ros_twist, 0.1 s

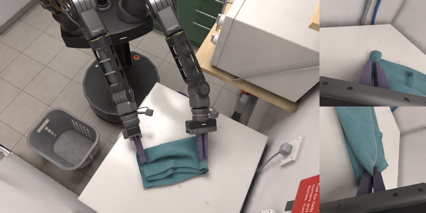R 792 13 876, 84 7 -54, 54 -2 84, 6. L 846 241 889, 84 -15 -52, -5 -98 19, 8. Camera 1028 4 1810, -42 13 -90, 27 96 1

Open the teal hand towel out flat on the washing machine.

right_twist: {linear: {x: 0.000, y: 0.001, z: 0.000}, angular: {x: 0.00, y: 0.00, z: 0.00}}
right_gripper: {position: 0.004}
left_twist: {linear: {x: -0.002, y: -0.045, z: 0.141}, angular: {x: -0.36, y: 0.00, z: -0.07}}
left_gripper: {position: 0.004}
